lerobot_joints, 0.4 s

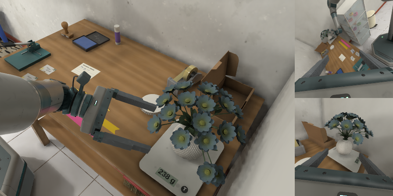R joints 62 74 -112 108 -4 -90 -45, 505 -698 103, 47 -83 -31, -87 -50 0, 128. L joints 56 28 -32 108 102 -90 116, 538 26 376, -17 -79 -59, -77 48 -43, 128. Torso joints 608. Camera 213 -903 583, 56 41 -72, 61 -79 2
{"right_j1.pos": 62.0, "right_j2.pos": 73.7, "right_j3.pos": -111.6, "right_j4.pos": 108.3, "right_j5.pos": -3.8, "right_j6.pos": -90.5, "right_j7.pos": -45.4, "right_grip.pos": 100, "left_j1.pos": 55.9, "left_j2.pos": 27.6, "left_j3.pos": -32.4, "left_j4.pos": 107.9, "left_j5.pos": 101.9, "left_j6.pos": -89.9, "left_j7.pos": 115.5, "left_grip.pos": 100, "t1.pos": 607.5}

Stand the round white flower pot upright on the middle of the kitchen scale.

{"right_j1.pos": 62.1, "right_j2.pos": 73.7, "right_j3.pos": -111.8, "right_j4.pos": 110.9, "right_j5.pos": -3.4, "right_j6.pos": -93.5, "right_j7.pos": -45.3, "right_grip.pos": 100, "left_j1.pos": 55.8, "left_j2.pos": 27.6, "left_j3.pos": -32.4, "left_j4.pos": 107.9, "left_j5.pos": 101.9, "left_j6.pos": -89.9, "left_j7.pos": 115.5, "left_grip.pos": 100, "t1.pos": 607.8}
